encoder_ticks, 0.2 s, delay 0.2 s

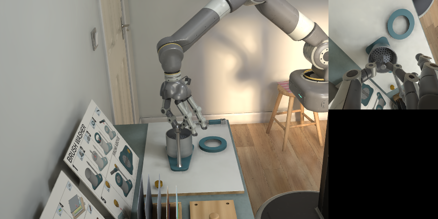R joints -1 42 23 81 -33 73 -134, 657 190 963, -5 4 -100, -75 65 7, 9, tips 0 -17 175, 30 95 176, 0 15 178, -30 94 176. Torso joints 755. Camera 715 1599 1668, -1 -91 -42, -100 4 -6
2033,2529,2307,2970,1667,2874,526,9,0,-17,175,30,95,176,0,15,178,-30,94,176,755

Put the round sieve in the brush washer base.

2023,2533,2298,2989,1660,2835,557,0,0,-10,173,30,95,177,0,4,174,-30,94,176,755
